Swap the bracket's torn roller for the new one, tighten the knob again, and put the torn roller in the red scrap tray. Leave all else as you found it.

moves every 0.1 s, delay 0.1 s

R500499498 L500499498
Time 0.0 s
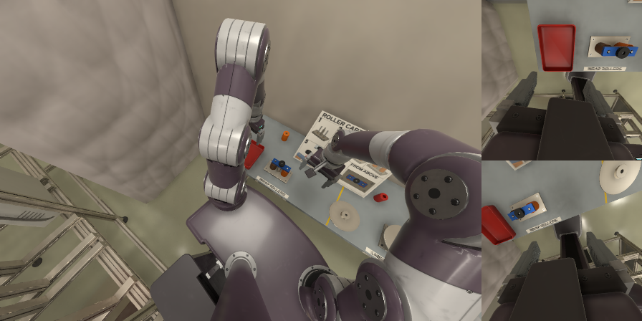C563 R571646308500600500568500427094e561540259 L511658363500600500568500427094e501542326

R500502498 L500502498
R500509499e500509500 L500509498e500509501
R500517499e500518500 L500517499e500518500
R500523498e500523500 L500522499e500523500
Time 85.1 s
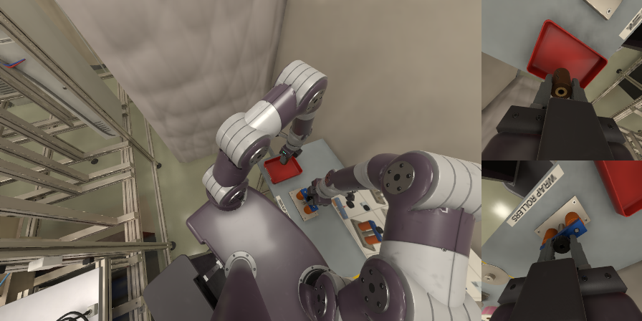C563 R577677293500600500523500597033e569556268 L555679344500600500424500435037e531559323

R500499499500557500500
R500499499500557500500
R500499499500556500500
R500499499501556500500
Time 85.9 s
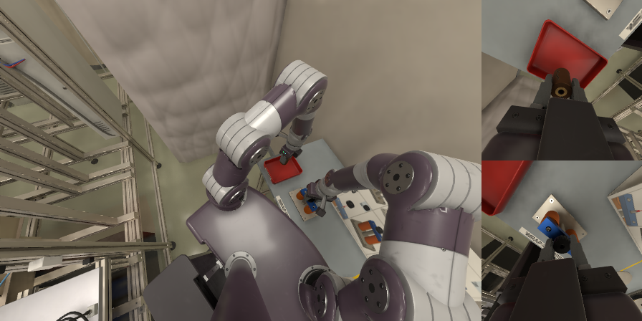C563 R577678293500600500595500468033e569556268 L555679344500600500424500435037e531559323

R500499499501556500500
R500499499501556500500
R500499499501556500500
R500499499501556500500
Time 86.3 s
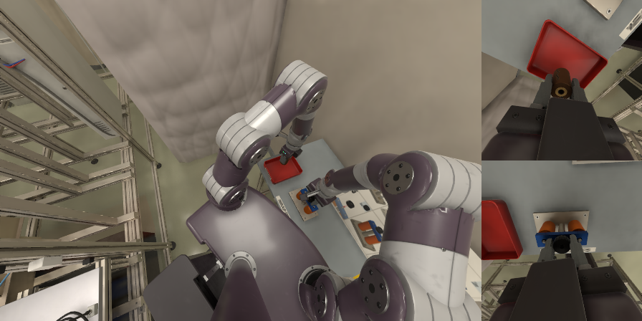C563 R577678293500600500540500408033e569556268 L555679344500600500424500435037e531559323

R500499499501557500500
R500499499501557500500
R500499499501556500500
R500499499501556500500
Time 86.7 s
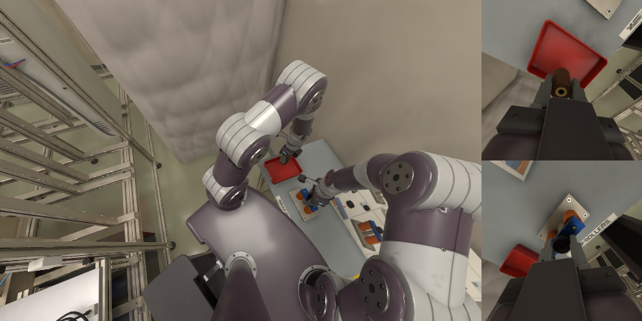C563 R577678293500600500458500409033e569556268 L555679344500600500424500435037e531559323

R500499499501556500500
R500499499501556500500
R500499499501552500514
R500499499501533500510
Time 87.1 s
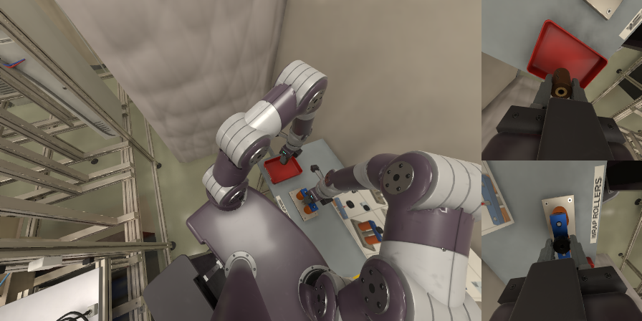C563 R577678293500600500405500469034e569556268 L555679344500600500424500435037e531559323

R500499499500512500500
R499500499500502500500
hold
hold
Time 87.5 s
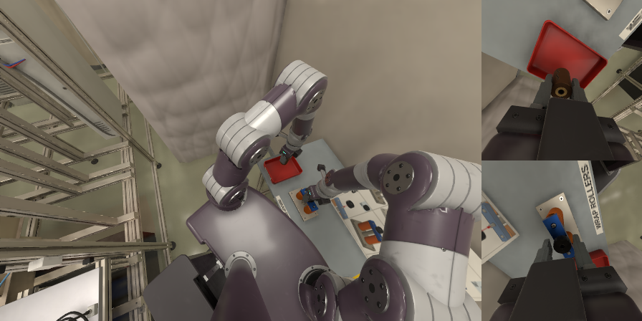C563 R577678293500600500401500489043e569556268 L555679344500600500424500435037e531559323

R500499499
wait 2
R499499499500477500500
R499499499500453499500
R500499499500444499500
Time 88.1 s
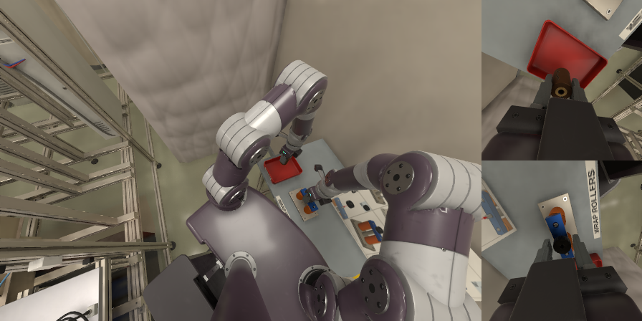C563 R577678293500600500406500466043e569556268 L555679344500600500424500435037e531559323

R500499499500444500500
R500499499500444500500
R499500499500444500500
R499500499500445500500
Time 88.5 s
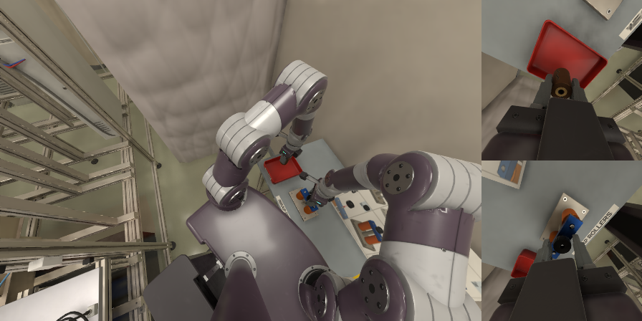C563 R577678293500600500462500407043e569556268 L555679344500600500424500435037e531559323

R500499499500444500500
R500499499500444500500
R499499499500444500500
R499499499500444500500
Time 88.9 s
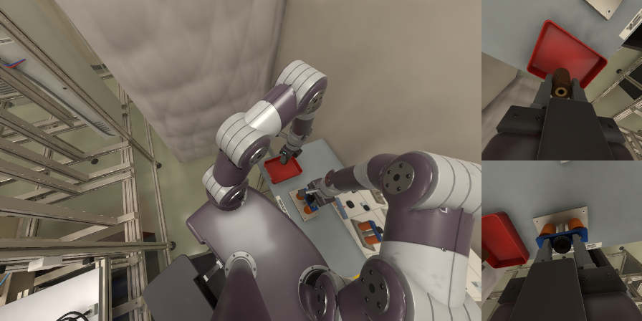C563 R577678293500600500543500410043e569556268 L555679344500600500424500435037e531559323

R500499499500444500500
R500500499500444499500
R500500499500444499500
R499499499500443500500
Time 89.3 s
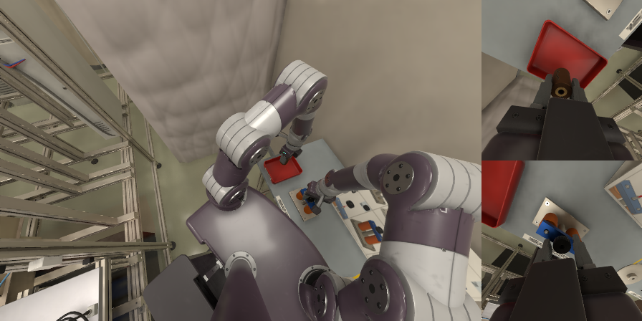C563 R577678293500600500596500471043e569556268 L555679344500600500424500435037e531559323

R500499499500444500500
R500499499500444499500
R500499499500444499500
R499499499500444500500
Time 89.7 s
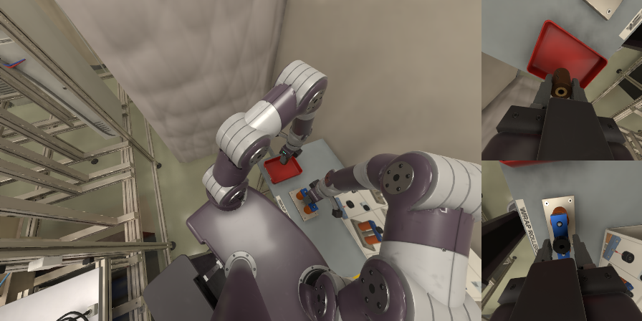C563 R577678293500600500586500552043e569556268 L555679344500600500424500435037e531559323

R499499499500444500500
R500499499500444500500
R500500499500444500500
R500500499500444500500
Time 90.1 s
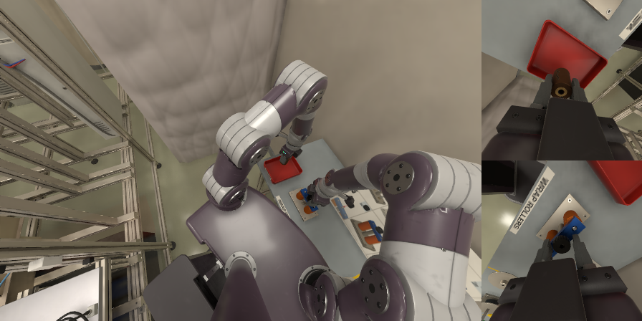C563 R577678293500600500519500598043e569556268 L555679344500600500424500435037e531559323

R499499498501448499500
R499499498501467499500
R499499499500488500500
hold
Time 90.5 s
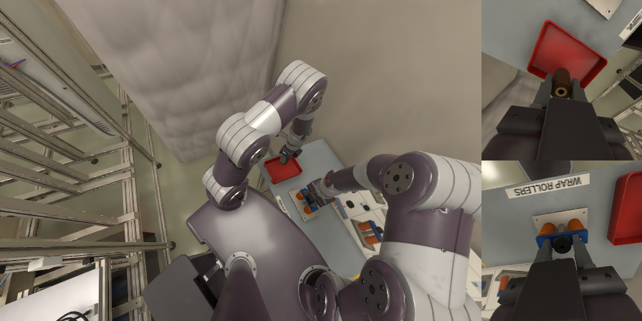C563 R577678293500600500460500592043e568556268 L555679344500600500424500435037e531559323

R500499500500501500477
hold
hold
hold
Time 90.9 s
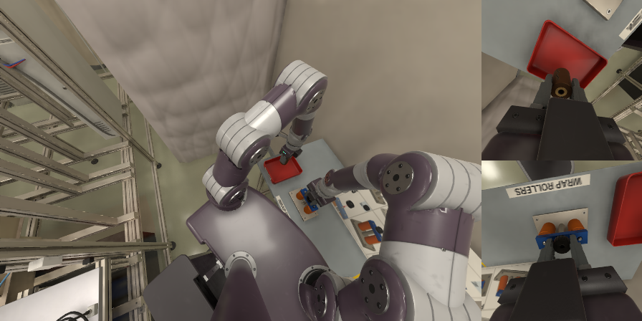C563 R577678293500600500460500592033e569556268 L555679344500600500424500435037e531559323

R500499499501504500500
R500499499501523500500
R500500499500544500500
R500500499500554500500
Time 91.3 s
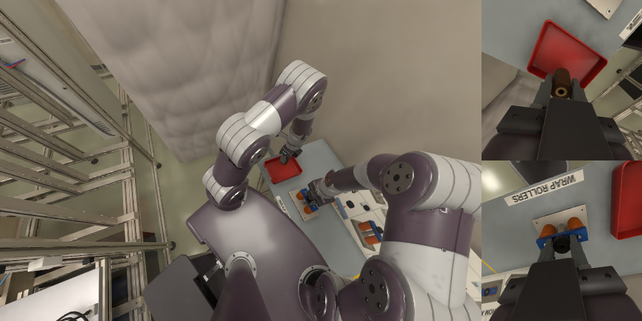C563 R577678293500600500482500598033e569556268 L555679344500600500424500435037e531559323

R500500499500556500500
R500500499500556500500
R500499499501556500500
R500499499501556500500
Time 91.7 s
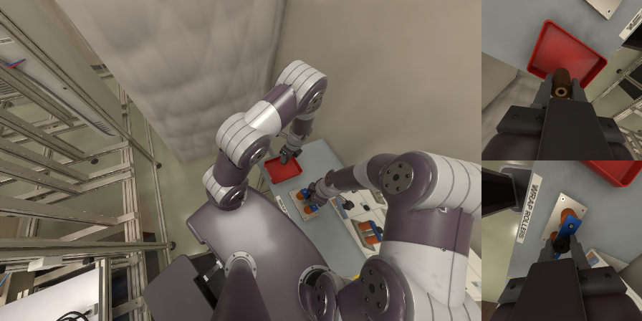C563 R577678293500600500561500579033e569556268 L555679344500600500424500435037e531559323

R500500499500556500500
R500500499500556500500
R500500499501556500500
R500500499501556500500
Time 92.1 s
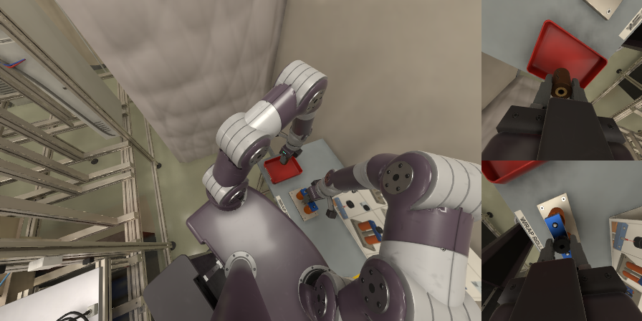C563 R577678293500600500600500509033e569556268 L555679344500600500424500435037e531559323

R500500499500556500500
R500500499500557500500
R500500499500556500500
R500500499500556500500
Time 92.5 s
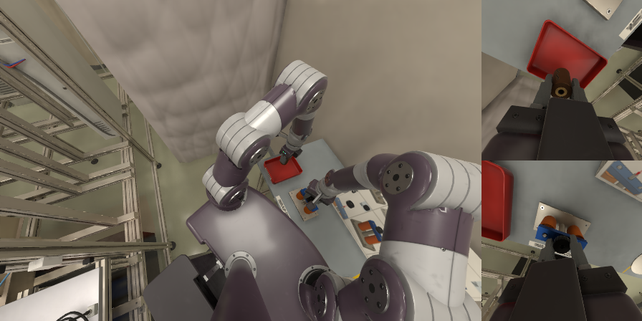C563 R577678293500600500573500432033e569556268 L555679344500600500424500435037e531559323

R500500499500556500500
R500500499500556500500
R500500499500556500500
R500500499500556500500
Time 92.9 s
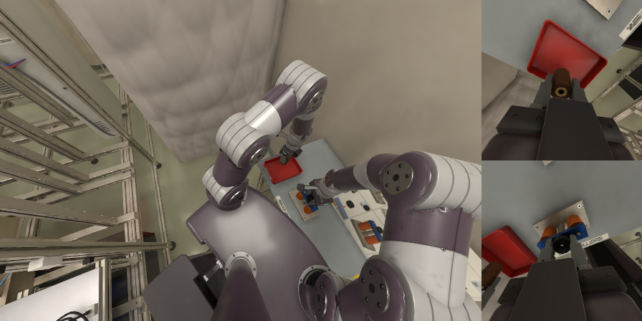C563 R577678293500600500499500400033e569556268 L555679344500600500424500435037e531559323

R500500499500556500500
R500500499500556500500
R500500499500556500500
R500500499501557500500
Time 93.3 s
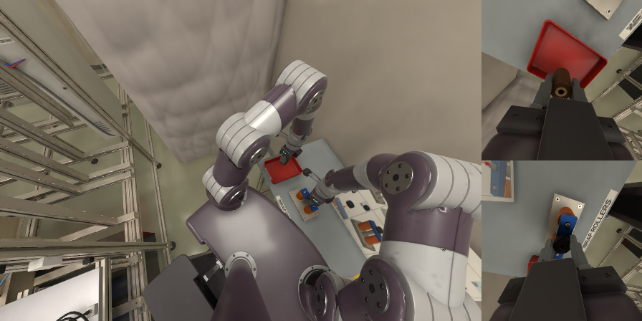C563 R577678293500600500425500434033e569556268 L555679344500600500424500435037e531559323

R500500499501552500514
R500500499500533500510
R500499499500512500500
R499499499
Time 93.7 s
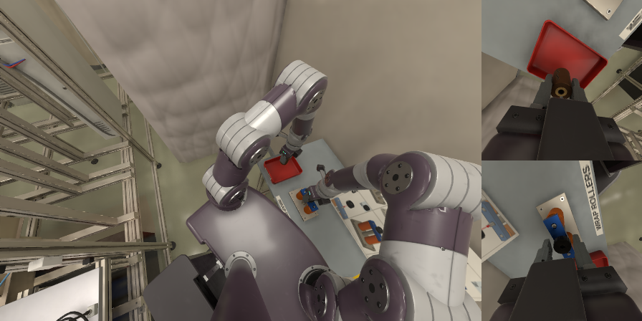C563 R577678293500600500401500488043e569556268 L555679344500600500424500435037e531559323

hold
hold
hold
R500499499500479500500
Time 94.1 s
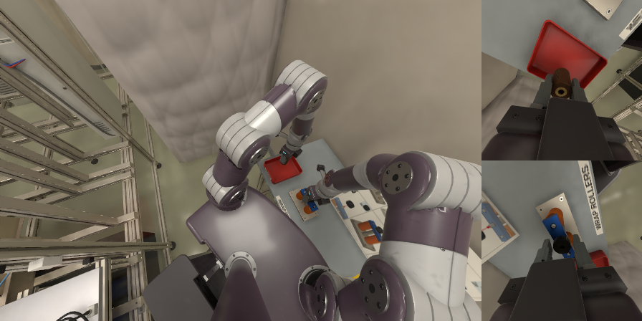C563 R577678293500600500401500488043e569556268 L555679344500600500424500435037e531559323

R500499499500457500500
R500499499500448500500
R499499499501448500500
R499499499501448500500
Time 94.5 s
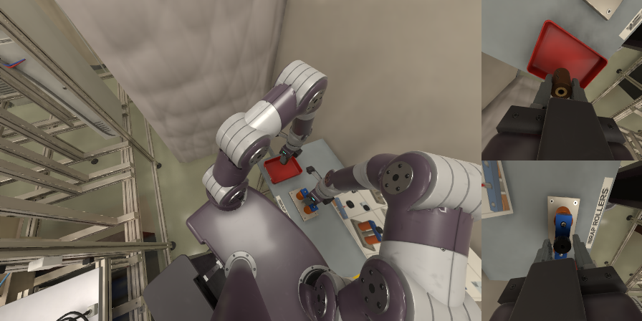C563 R577678293500600500425500434043e569556268 L555679344500600500424500435037e531559323

R500499499500448500500
R500499499500448500500
R500500499500448500500
R499500499500448499500
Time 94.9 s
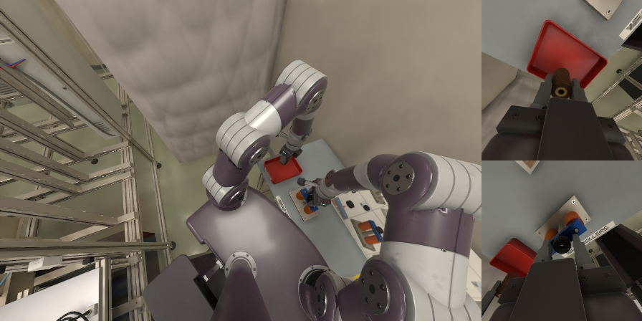C563 R577678293500600501492500400043e569556268 L555679344500600500424500435037e531559323

R499499499500448499500
R499499499500448500500
R500499499500448500500
R500500499500448500500
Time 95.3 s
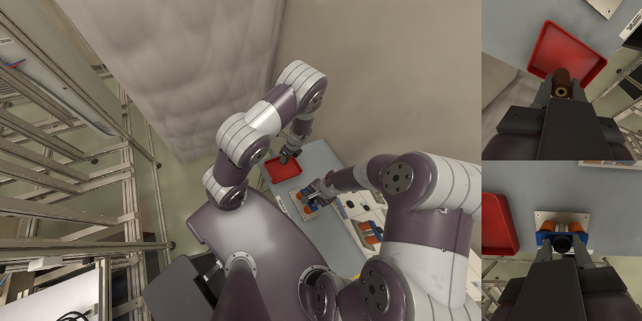C563 R577678293500600500564500423043e569556268 L555679344500600500424500435037e531559323

R500499499500448500500
R500499499500448499500
R499499499500448499500
R499500499500448500500
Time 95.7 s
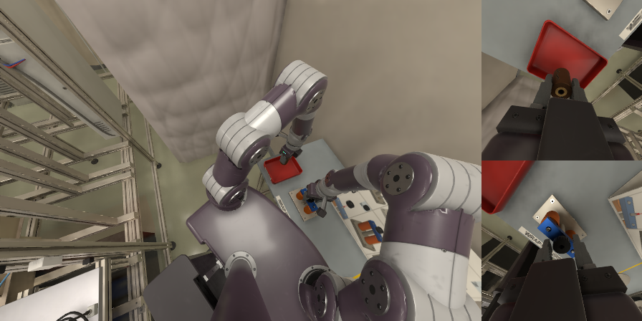C563 R577678293500600500599500490043e569556268 L555679344500600500424500435037e531559323

R500500499500448500500
R500499499500448499500
R499499499500448499500
R499499498500448500500
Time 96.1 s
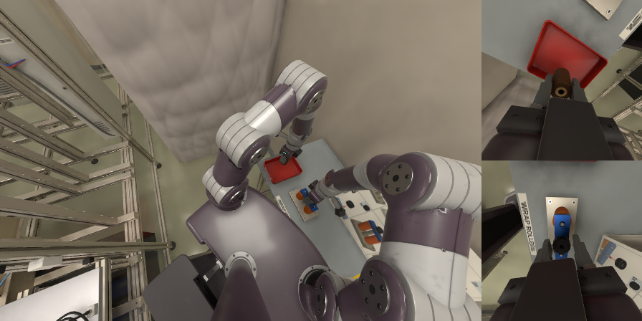C563 R577678293500600500578500563043e569556268 L555679344500600500424500435037e531559323

R500499498500448500500
R500499499500448500500
R500500499500448499500
R499500499501448499500
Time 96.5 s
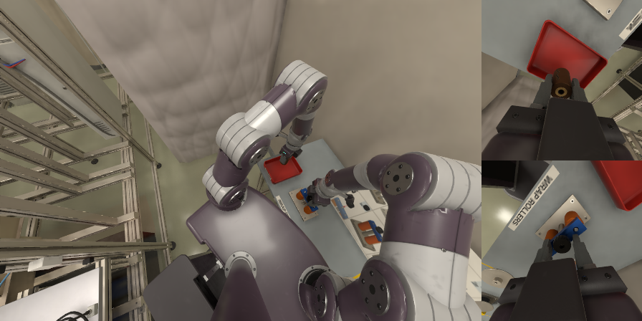C563 R577678293500600500512500599043e569556268 L555679344500600500424500435037e531559323

R499499499500448500500
R500499499500448500500
R500499499500452500500
R500499499500470500500
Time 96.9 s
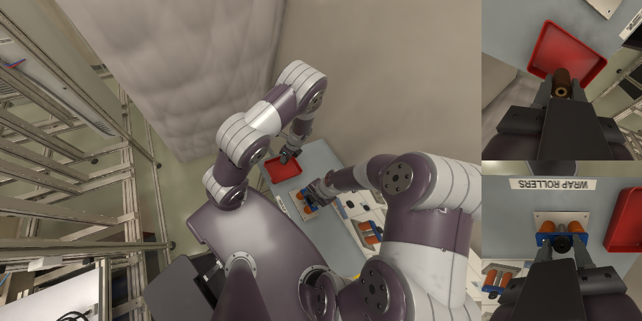C563 R577678293500600500440500580043e569556268 L555679344500600500424500435037e531559323

hold
hold
R499500499501500500477
hold
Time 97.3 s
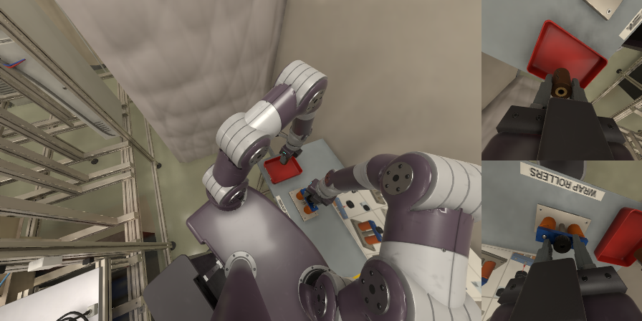C563 R577678293500600500426500568042e569556268 L555679344500600500424500435037e531559323

hold
hold
R499499499500504500500
R499499499500523500500
R499499499500544500500
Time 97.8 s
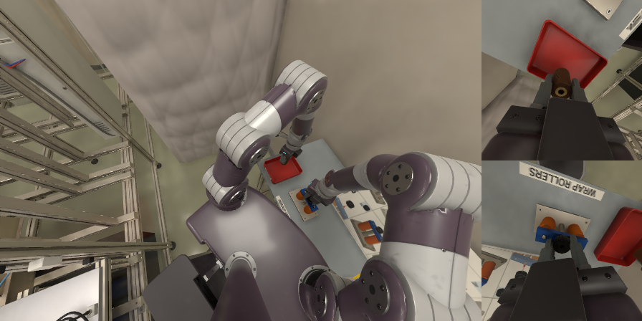C563 R577678293500600500428500569033e568556268 L555679344500600500424500435037e531559323

R499499499500554500500
R499499499500556501500
R499499499500556501500
R499499499500556501500
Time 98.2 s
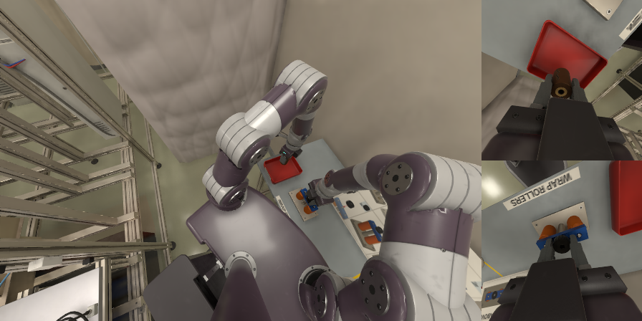C563 R577678293500600500492500600033e568556268 L555679344500600500424500435037e531559323

R499499499500557500500
R499499499500557500500
R499499499500556501500
R499499499501556501500
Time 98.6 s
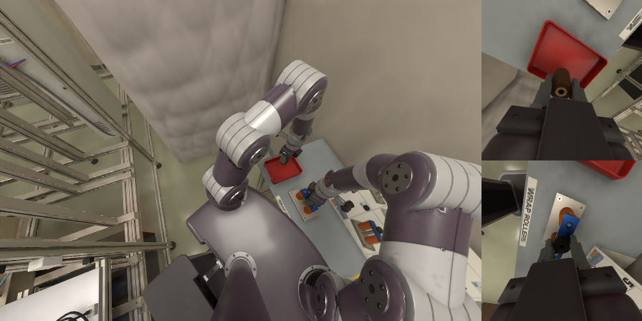C563 R577678293500600500569500573033e568556268 L555679344500600500424500435037e531559323

R499499499501556500500
R500499499500556500500
R500499500500556501500
R500499500500556500500
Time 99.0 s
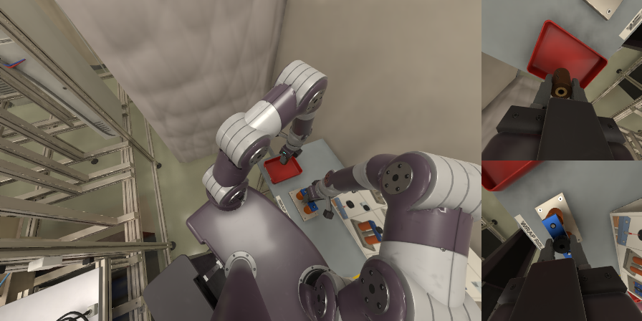C563 R577678293500600500600500499033e568556268 L555679344500600500424500435037e531559323

R500499500501556500500
R500499499501557500500
R500499499501556500500
R500499499501556500500
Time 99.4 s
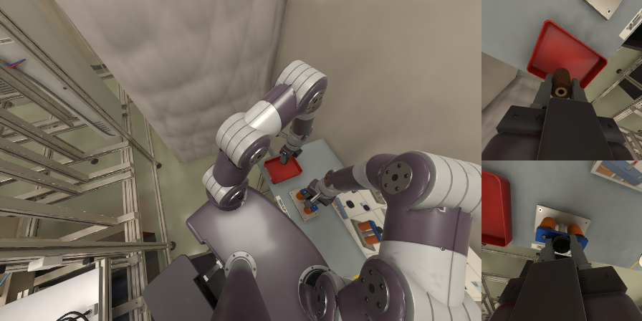C563 R577678293500600500566500425033e569556268 L555679344500600500424500435037e531559323

R500499499501556500500
R500499499501555500500
R500499499501548500500
R500499499501541500500
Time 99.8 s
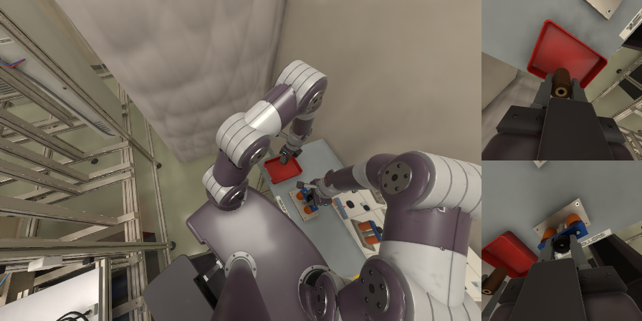C563 R577678293500600499489499401033e569556268 L555679344500600500424500435037e531559323

R500499499501538500500
R500499499501538500500
R500499499501538500500
R500499499501535500500
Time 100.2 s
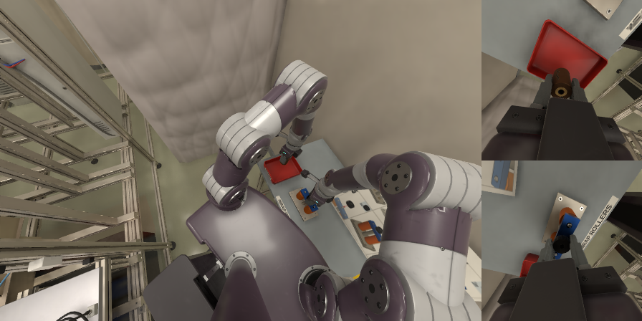C563 R577678293500600499436499424033e569557268 L555679344500600500424500435037e531559323

R500499499501522500500
hold
hold
R500499499500501499517
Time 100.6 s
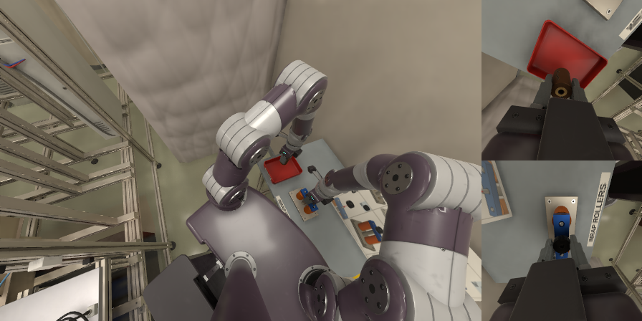C563 R577678293499600500415500448033e569556268 L555679344500600500424500435037e531559323

hold
hold
hold
R500497498 L500501499
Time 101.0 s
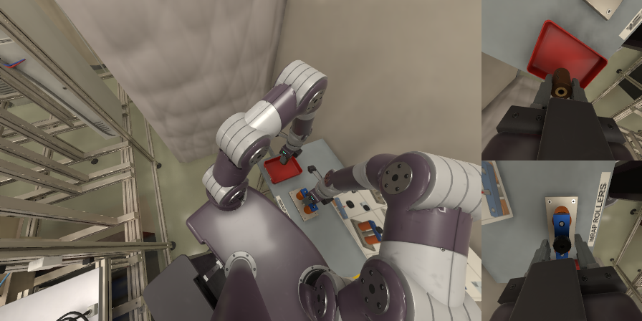C563 R577678293500600500414500449050e569556268 L555679344500600500424500435037e531559323

R500488498 L500509498
R500476499500500500540 L500519496
R499463500500500500540 L500525496
R499456499500500500530 L500527499
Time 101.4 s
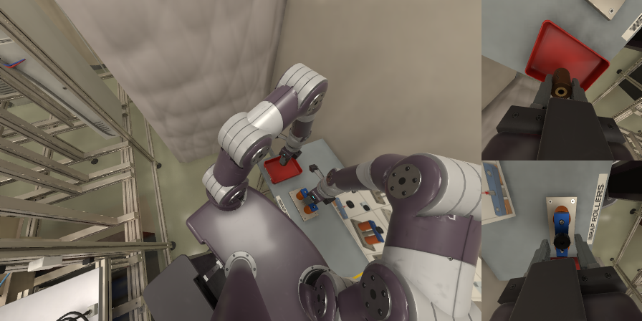C563 R577673293500600500414500449064e568553265 L555683343500600500424500435037e533562324

R499460499 L500523499
R500471499 L500516499
R500484499 L500508499
hold
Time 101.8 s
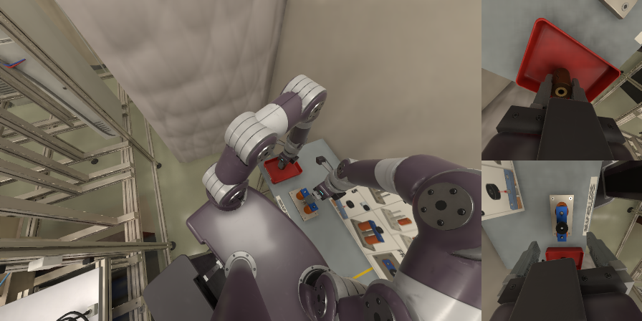C563 R577657293501600501414501449094e564543254 L555693343500600500424500435037e537570327

R499499499 L499499500
hold
L499499499500500500515
hold
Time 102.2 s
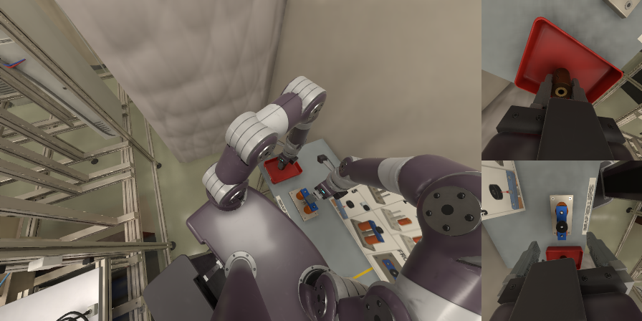C563 R577656293500600500414500449094e564543254 L555694343500600500424500435037e537571327

hold
hold
L500498499
L500490499
L500480499
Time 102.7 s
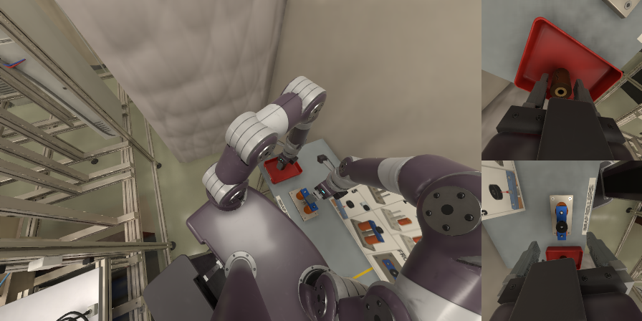C563 R577656293500600500414500449094e564543254 L555694343500600500424500435052e537570327

L499470499
L499462499500500500540
L499458499500500500540
L499460499500500500536
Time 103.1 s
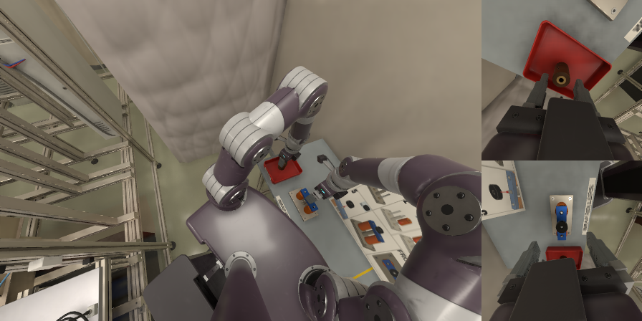C563 R577656293500600500414500449094e564543254 L555682343500600500424501435057e532561323

L499469498499500501500
L500478499
L500488499
hold
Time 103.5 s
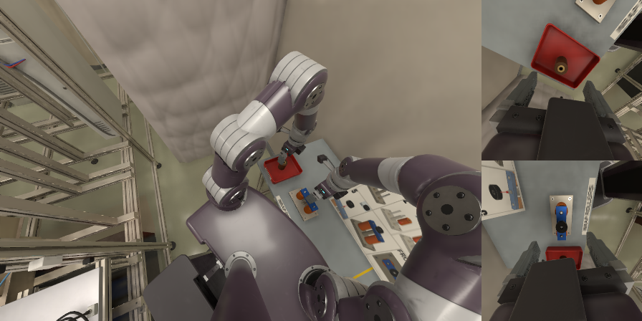C563 R577656293500600500414500449094e564543254 L555669343500600500424500435093e527552319

hold
hold
L499499499
hold
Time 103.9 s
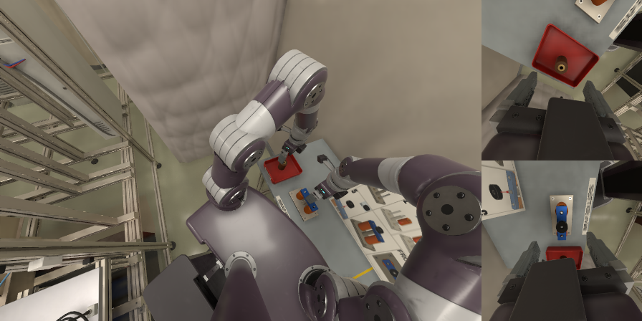C563 R577656293500600500414500449094e564543254 L555668343500600500424500435093e526551319

hold
hold
hold
hold
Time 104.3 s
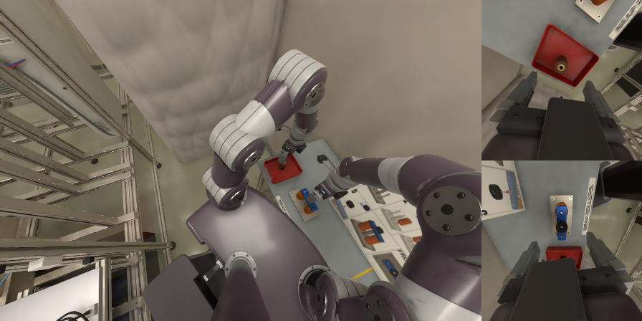C563 R577656293500600500414500449094e564543254 L555668343500600500424500435093e526551319

done
